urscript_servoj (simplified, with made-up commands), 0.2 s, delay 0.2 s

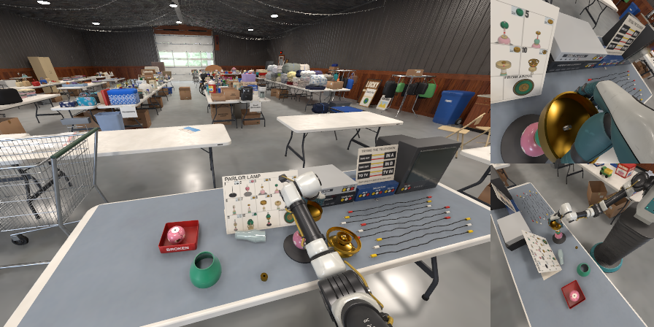R joints 34 28 77 -4 -88 49, 536 -523 982, 1 0 -100, 49 -87 1, 96, tips 15 -17 120, 21 110 122, 4 108 125, -12 103 122, -28 102 104. Torso joints 399. Base. Camera 81 -41 1530, 81 -35 -47, -40 -92 0
servoj([0.5917, 0.4903, 1.3431, -0.0774, -1.5284, 0.8543])
rq_move(0)
set_thumb([0.015, -0.017, 0.120])
set_index([0.021, 0.110, 0.122])
set_middle([0.004, 0.108, 0.125])
set_ring([-0.012, 0.103, 0.122])
set_little([-0.028, 0.102, 0.104])
set_torso([0.399])
set_base([0.000, 0.000, 0.0000])

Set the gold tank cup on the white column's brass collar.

servoj([0.6118, 0.4951, 1.3666, -0.0752, -1.5692, 0.8404])
set_thumb([0.015, -0.028, 0.114])
set_index([0.021, 0.122, 0.113])
set_middle([0.004, 0.122, 0.115])
set_ring([-0.013, 0.120, 0.113])
set_little([-0.028, 0.115, 0.095])
set_base([0.000, 0.000, -0.0005])
